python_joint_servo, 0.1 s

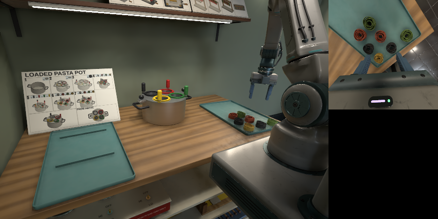R joints 13 27 -34 114 21 45 -18, 404 -290 1043, 1 0 -100, -66 -75 -1, 68. Torso joints 615. Base. Camera -141 531 1308, 83 -42 -38, -44 -90 2
arm.servo_j([0.226, 0.471, -0.587, 1.993, 0.374, 0.782, -0.312])
arm.gripper.move(0.068)
torso.move(0.615)
base.move(0.000, 0.000, 0.000)

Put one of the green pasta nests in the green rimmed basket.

arm.servo_j([0.352, 0.548, -0.578, 1.962, 0.430, 0.755, -0.368])
